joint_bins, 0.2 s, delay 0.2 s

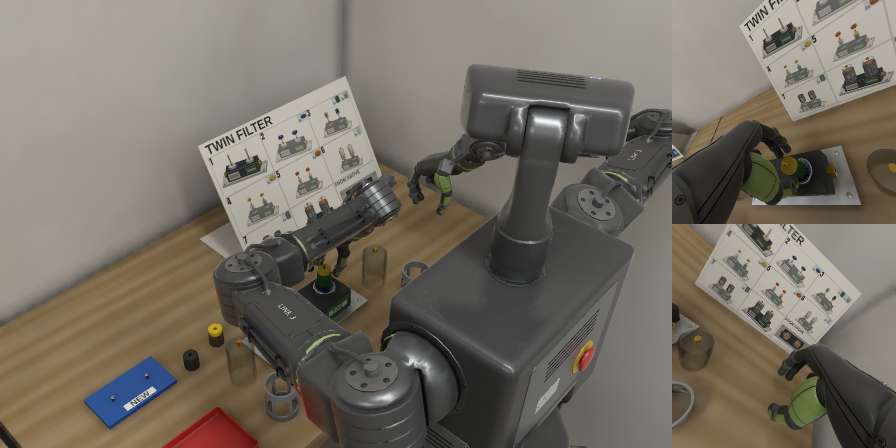R joints 109 91 -121 118 -119 48 -141, 426 -411 953, 0 1 -100, 100 -2 0, 42, tips 15 18 125, 23 75 125, 6 75 125, -10 40 66, -21 39 60. L joints 77 -10 -92 81 42 -101 108, 460 -132 935, 1 0 -100, -94 -33 -1, 35, tips 15 -22 124, 24 -72 125, 6 -72 125, -10 -41 64, -22 -39 57. Torso joints 455. Base. Camera -261 610 1862, 53 -57 -62, -73 -69 1

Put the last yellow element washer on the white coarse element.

128 128 128 128 128 128 128 113 128 128 128 128 128 128 128 128 128 128 128 128 128 128 128 131 128 131 130 130 125 127 140 128 129 128 128 127 128 128 127 128 128 128 128 128 128 129 128 128 128 128
